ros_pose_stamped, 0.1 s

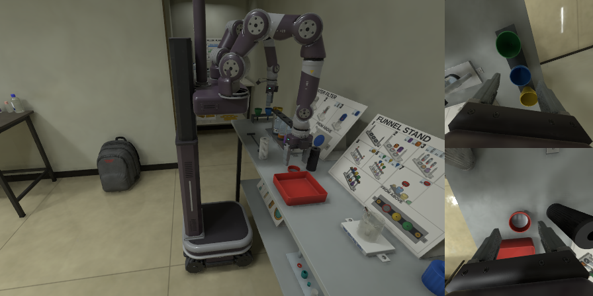R 310 -317 60, 0 0 -100, 100 9 0, 77. L 409 319 134, 0 0 -100, 49 87 0, 76. Base. Camera -114 -1056 533, 13 88 -46, 99 -14 0
right_pose: {position: {x: 0.3103, y: -0.3174, z: 0.0604}, orientation: {x: 0.676, y: 0.737, z: 0.000, w: 0.001}}
right_gripper: {position: 0.0773}
left_pose: {position: {x: 0.4094, y: 0.3191, z: 0.1344}, orientation: {x: -0.254, y: -0.967, z: -0.002, w: 0.001}}
left_gripper: {position: 0.0760}
base: {forward: 0.0000, left: 0.0000, turn_left: 0.000}

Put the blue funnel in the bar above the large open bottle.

right_pose: {position: {x: 0.3105, y: -0.3175, z: 0.0602}, orientation: {x: 0.676, y: 0.737, z: 0.000, w: 0.001}}
left_pose: {position: {x: 0.4109, y: 0.3198, z: 0.1307}, orientation: {x: -0.225, y: -0.974, z: 0.000, w: -0.003}}
